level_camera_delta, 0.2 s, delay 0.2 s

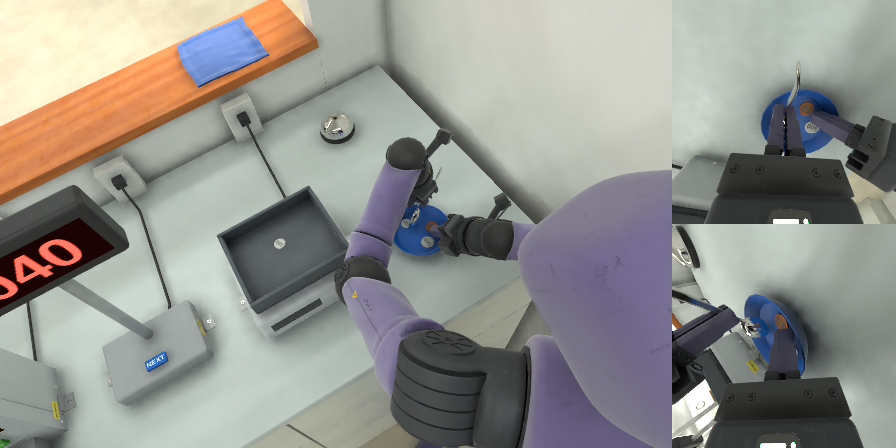R 78 808 460, -49 69 53, 56 72 -41, 0. L 52 771 514, 15 97 17, 68 2 -73, 2. Camera 827, -13 85 52, 99 15 0

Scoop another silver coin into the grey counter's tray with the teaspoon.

R500502499500500499500 L499500503500500500498
